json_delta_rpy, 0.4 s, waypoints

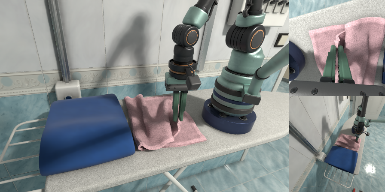R 145 184 955, -5 -7 -100, 89 44 -8, 5. Camera 69 610 1244, 36 -81 -47, -90 -43 5

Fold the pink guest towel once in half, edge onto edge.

{"arm": {"position": {"x": -5.8, "y": -12.6, "z": 22.6}, "rotation": {"roll": -1.9, "pitch": 2.1, "yaw": 2.3}, "grip": 0.08}}
